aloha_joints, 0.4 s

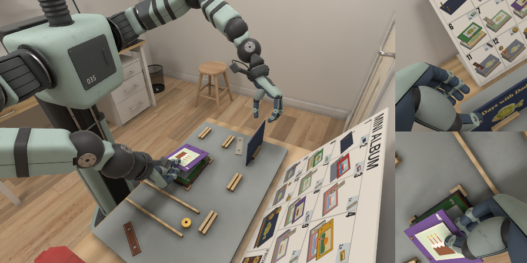R joints 107 58 54 118 31 -10 66, 449 -119 74, 16 95 -26, 4 -27 -96, 1, tips 13 30 104, 17 44 105, 3 43 105, -11 44 101. L joints 114 29 47 82 19 -10 -26, 633 98 132, -7 -42 -91, -99 17 0, 30, tips 12 -18 105, 18 -60 106, 3 -61 106, -10 -61 102. Torso joints 752. Base. Camera 709 -464 534, -37 68 -63, 91 42 -8
[1.993, 0.499, 0.825, 1.433, 0.333, -0.169, -0.457, 0.37, 0.012, -0.018, 0.105, 0.018, -0.060, 0.106, 0.003, -0.061, 0.106, -0.010, -0.061, 0.102, 1.865, 1.008, 0.951, 2.052, 0.541, -0.175, 1.155, 0.01, 0.013, 0.030, 0.104, 0.017, 0.044, 0.105, 0.003, 0.043, 0.105, -0.011, 0.044, 0.101, 0.752, 0.000, 0.000, 0.000]

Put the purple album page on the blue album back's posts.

[1.993, 0.498, 0.824, 1.432, 0.333, -0.169, -0.457, 0.37, 0.012, -0.018, 0.105, 0.018, -0.060, 0.106, 0.003, -0.061, 0.106, -0.010, -0.061, 0.102, 1.854, 1.007, 0.945, 2.040, 0.531, -0.176, 1.142, 0.01, 0.012, 0.040, 0.101, 0.017, 0.040, 0.104, 0.004, 0.038, 0.103, -0.011, 0.044, 0.101, 0.752, 0.000, 0.000, 0.000]
